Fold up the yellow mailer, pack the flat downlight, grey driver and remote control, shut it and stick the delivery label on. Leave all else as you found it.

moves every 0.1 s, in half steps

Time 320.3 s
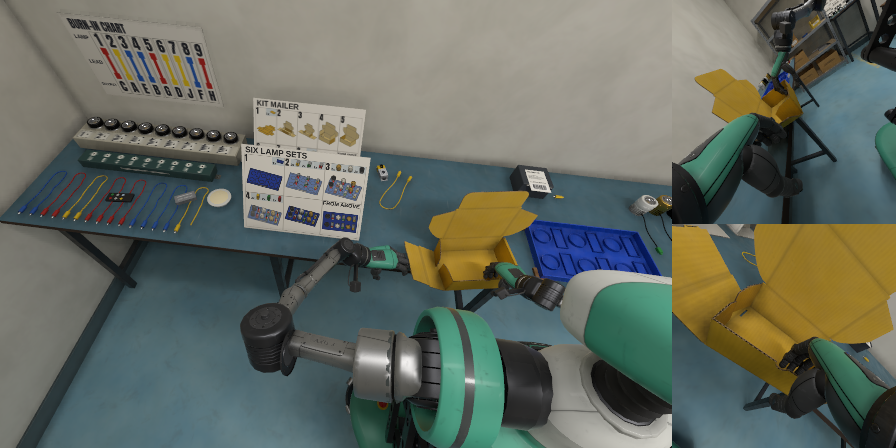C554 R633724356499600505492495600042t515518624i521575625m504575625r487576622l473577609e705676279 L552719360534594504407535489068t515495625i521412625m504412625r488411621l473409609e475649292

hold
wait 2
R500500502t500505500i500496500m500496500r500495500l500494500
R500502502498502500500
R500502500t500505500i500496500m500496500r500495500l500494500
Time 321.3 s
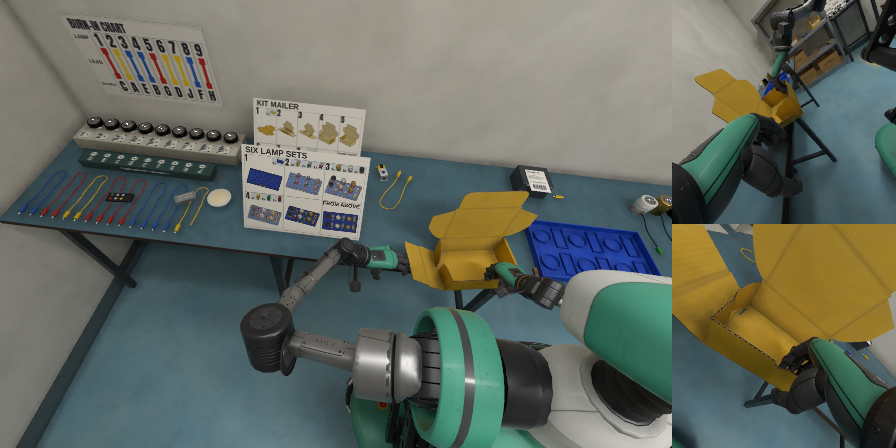C554 R633724356500600503493497600027t515526624i521568625m504568625r488567622l473567609e705676279 L552719360534594504407535489068t515495625i521412625m504412625r488411621l473409609e475649292

Rt500504500i500496500m500496500r500495500l500495500
Rt499504500i500496500m500496500r500495500l500496500
Rt499504500i500496500m500496500r500495500l500496500
Rt500505500i500496500m500496500r500494500l500496500
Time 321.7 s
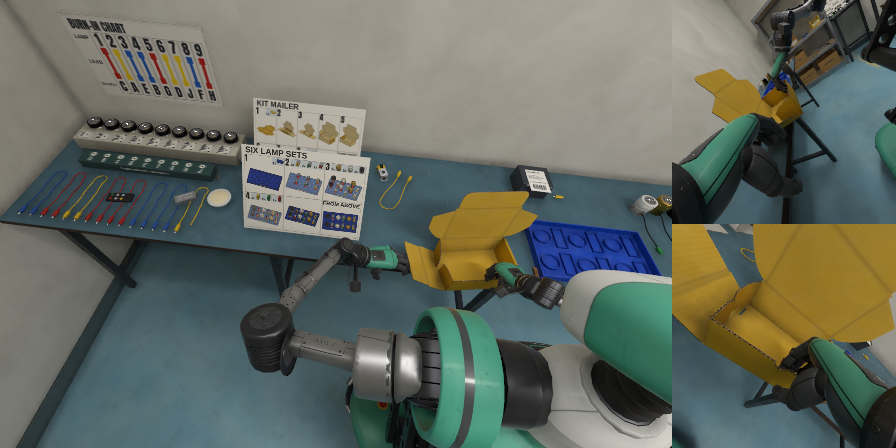C554 R633724356500600503493497600017t515531624i521563625m504563625r487561622l473561609e705676279 L552719360534594504407535489068t515495625i521412625m504412625r488411621l473409609e475649292

Rt500505500i500496500m500496500r500494500l500496500
Rt500505500i500496500m500496500r500500499l500496500
Rt500505500i500496500m500495500l500496500
R500498504500502500500t500505500i500495500m500495500r500503500l500496500 L503500510
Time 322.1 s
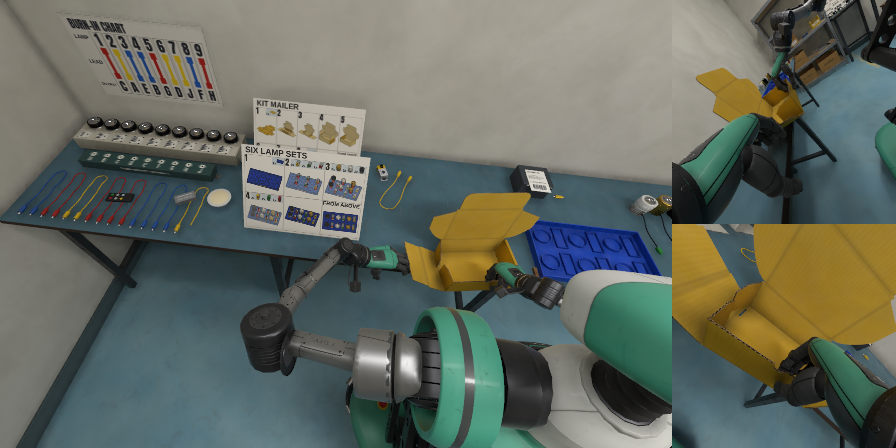C554 R633724356500600503493497600005t515538625i521557625m504557625r487557621l473556609e705676279 L552719360534594504407535489068t515495625i521412625m504412625r488411621l473409609e475649292

R501498508500506500500t500505500i500495500m500495500 L506500519
R500500512500506500500t500501500i500495500m500495500 L507500525
R500500514500506500500t500506498i500498499m501499499r500499500 L507498527500502502500
R500500512500508500500t502520492i500493497m501497498r500498499 L509498527
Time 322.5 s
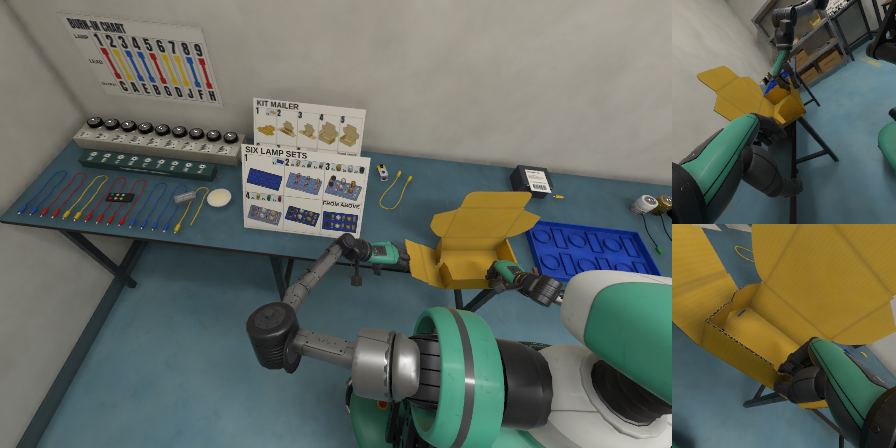C554 R633724357500600503496497600000t515538625i521553626m503553626r487559622l472553609e703677281 L553720364534594504407534489068t515495625i521412625m504412625r488411621l473409609e477654295

R500500512500508500500t504533484i499487493m501494496r501496499l500499500 L511500527
R501500512500506500500t505535481i499483492m500491495r501496499 L511500525
R501500512502506500500t505534482l501497499 L509500525
R500498514502508500500r500497499 L509498525
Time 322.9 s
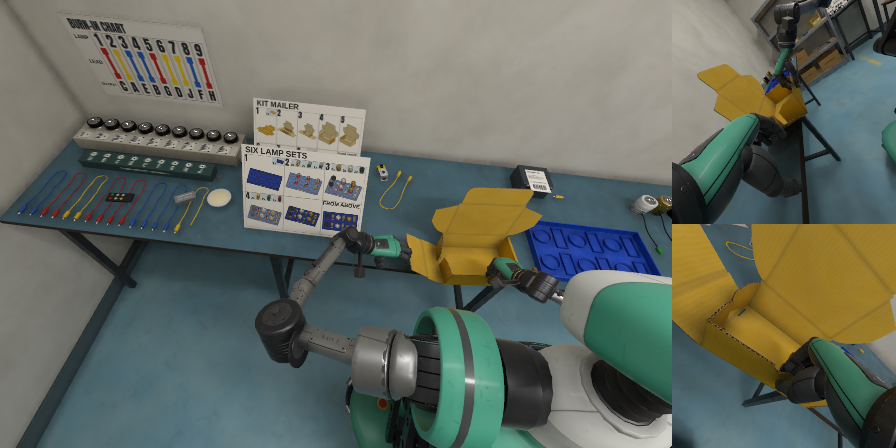C554 R633724360501600503502497600000t514541624i518553625m503554625r488555621l472554610e701679282 L555719370534594504407534490068t515495625i521412625m504412625r488411621l473409609e480658298

R500498514500508500500 L511498527
R500500514500508502500 L511500527
R500500514500508502500 L511500525m501499500
R500498514500508500500 L511500525
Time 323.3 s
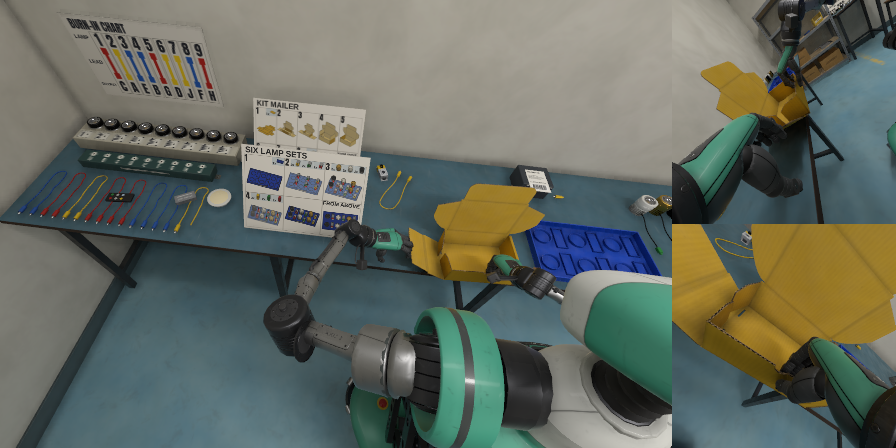C554 R634724363500600503507497600000t513541624i518553625m503554625r488555621l471554609e699680284 L557719376534594504407534490067t515495625i521413626m504412625r488411621l473409609e484662302

R500498514500508500500e492500513 L511500525i500498500m501498500
R500498514502508500500 L513502525i500497500
R498498514502508502500 L513502525498502502500
L510502515i500497499
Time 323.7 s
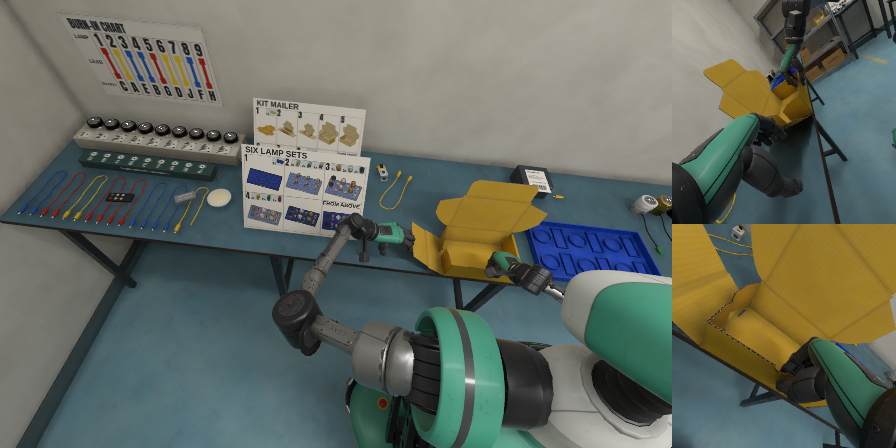C554 R634724366501600503512497599000t513541624i518553625m503554625r488555621l471554609e698680286 L559718382534594504407534490068t515495625i521413626m504411625r488411621l473409609e488664306

L507504505
R494500503500502500500
Li501496500
hold
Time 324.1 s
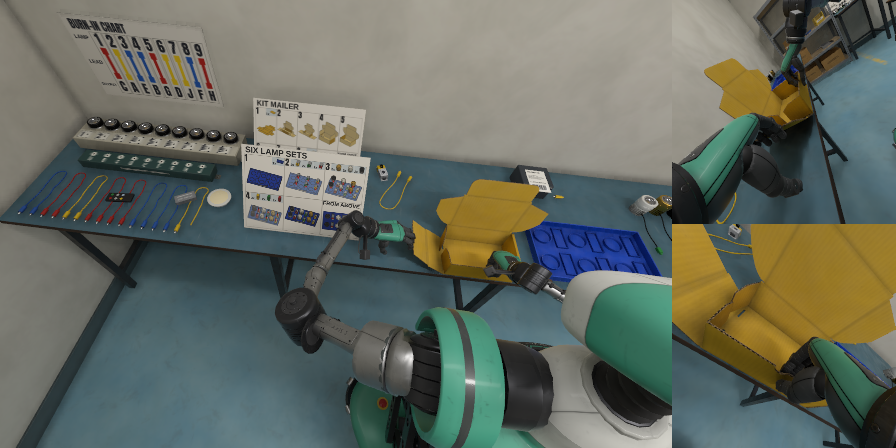C554 R634724366501600503513497599000t513541624i518553625m503554625r488555621l471554609e697680286 L559718383534594504407534490068t515495625i521413625m504411625r488411621l473409609e488665307

Li501496500
hold
R496504502 Lm500500501
R496508502 Li501496500
R496508500
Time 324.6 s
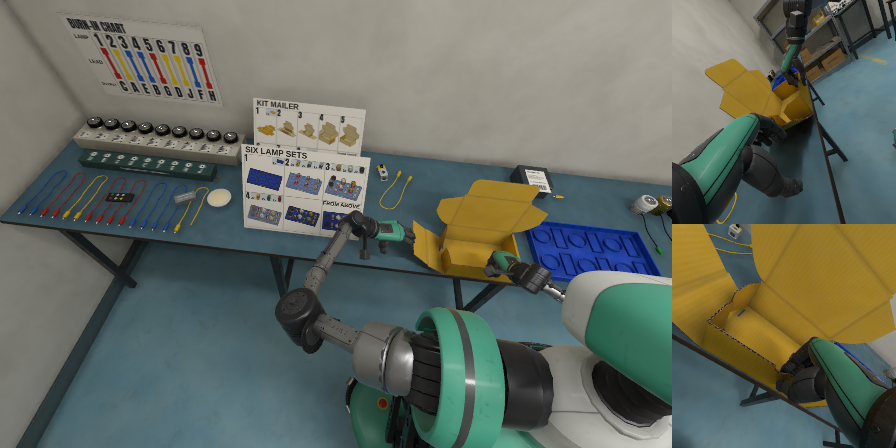C554 R634724366501600503513497599000t513541624i518553625m503553625r488555621l471554609e697680286 L559718383534594504407534490069t515495625i521412625m504411625r488411621l473409609e488665307

R494510501 Lm500501500
R494512503
Rt508534482m502492496l502496499
R496512500 Lm501501500
Lm501502500
